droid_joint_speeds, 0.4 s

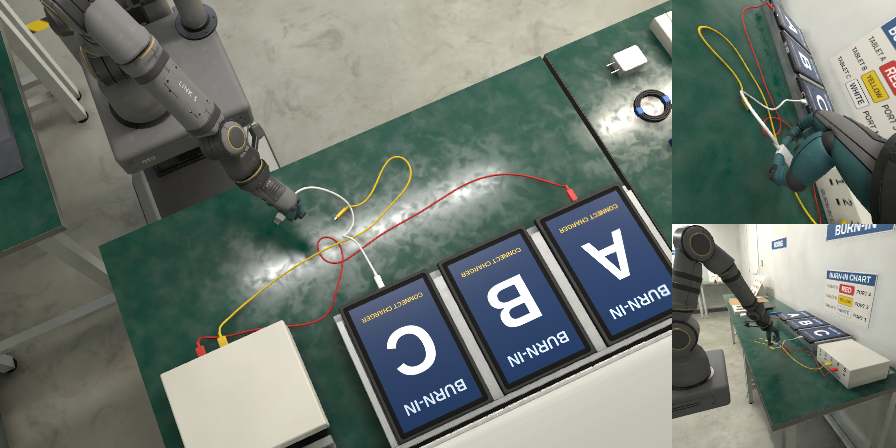R joints 1 12 26 135 -119 4 103, 413 166 860, 6 -12 -99, 82 57 -1, 5, tips 15 26 90, 16 50 91, 5 37 55. Torso joints 513. Base. Camera 903 149 2081, -33 7 -94, 40 91 -7

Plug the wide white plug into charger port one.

[0.32, 0.08, -0.13, -0.34, -0.10, -0.82, -0.74, 1.00, 0.000, 0.006, -0.003, 0.000, -0.004, -0.002, 0.000, 0.002, -0.006, 0.000, 0.000, 0.000, 0.000]
